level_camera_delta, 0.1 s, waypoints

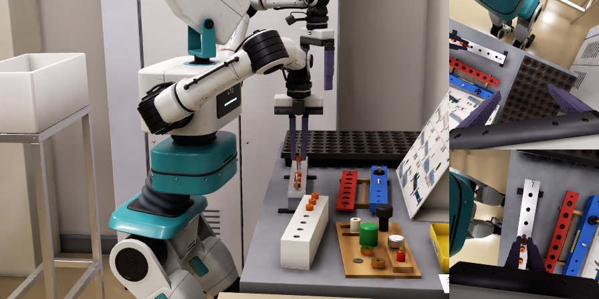R 188 504 1840, 0 100 0, 99 0 -13, 16. L 272 353 2125, 0 100 0, -38 0 92, 128. Base. Camera 615, -1 25 97, 100 3 0

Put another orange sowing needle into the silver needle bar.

R500534500500499499484 L500500500500502500500 B500500500
